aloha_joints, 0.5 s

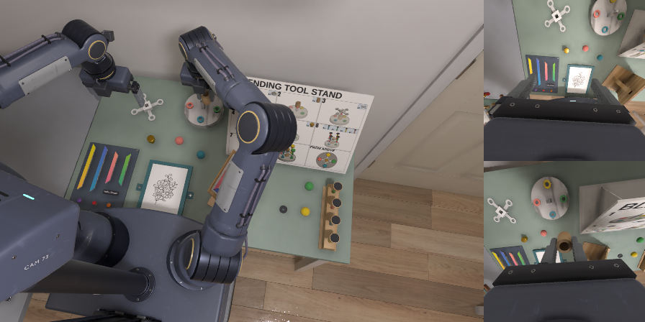R joints -4 43 28 79 -38 76 41, 522 -78 233, 0 0 -100, -2 -100 0, 28. L joints -23 18 0 94 -19 76 28, 425 132 311, 0 0 -100, 0 -100 0, 110. Torso joints 542. Base. Camera -9 -276 1105, 36 6 -93, 17 -99 0
[-0.393, 0.311, -0.008, 1.648, -0.331, 1.332, 0.489, 1.00, -0.062, 0.743, 0.487, 1.370, -0.657, 1.330, 0.719, 0.25, 0.542, 0.000, 0.000, 0.000]

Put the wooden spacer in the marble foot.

[-0.393, 0.311, -0.008, 1.648, -0.331, 1.332, 0.489, 1.00, -0.132, 0.893, 0.457, 1.159, -0.679, 1.380, 0.693, 0.20, 0.542, 0.000, 0.000, 0.000]
